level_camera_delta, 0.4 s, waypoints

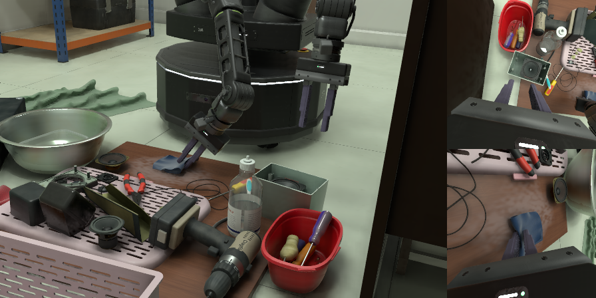R -87 576 1253, -52 82 23, -75 -57 33, 14. L 220 381 1057, -10 98 -18, -89 0 46, 40. Camera 615, 1 39 92, 100 -3 0

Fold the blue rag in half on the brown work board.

R529496487500499499500 L500500500500500500500
